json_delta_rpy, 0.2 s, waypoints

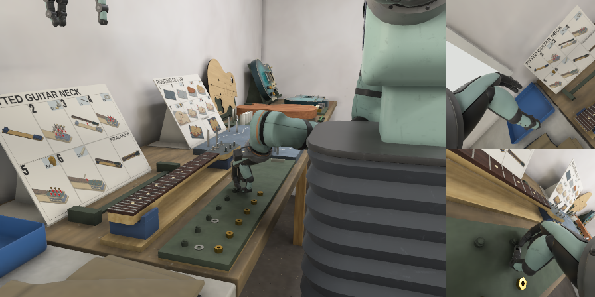R 329 -80 0, 0 0 -100, 70 -71 0, 5, tips 15 25 91, 15 49 92, 6 37 55. L 501 255 389, 0 0 -100, -100 0 0, 70, tips 12 2 105, 18 -80 105, 3 -81 105. Base. Camera 77 774 329, 32 -92 -24, -94 -33 0

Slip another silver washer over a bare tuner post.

{"right": {"position": {"x": 0.0, "y": 0.6, "z": 7.7}, "grip": 0.00, "thumb": {"thumb_x": 0.8, "thumb_y": 5.0, "thumb_z": -1.9}, "index": {"index_x": 0.8, "index_y": -4.8, "index_z": -2.3}, "middle": {"middle_x": 0.0, "middle_y": 0.0, "middle_z": -0.6}}, "left": {"thumb": {"thumb_x": 0.1, "thumb_y": 0.0, "thumb_z": 0.0}, "index": {"index_x": 0.0, "index_y": -0.1, "index_z": 0.0}, "middle": {"middle_x": 0.0, "middle_y": -0.2, "middle_z": 0.0}}, "base": {"forward": 0.1, "left": 0.0, "turn_left": 0.0}}
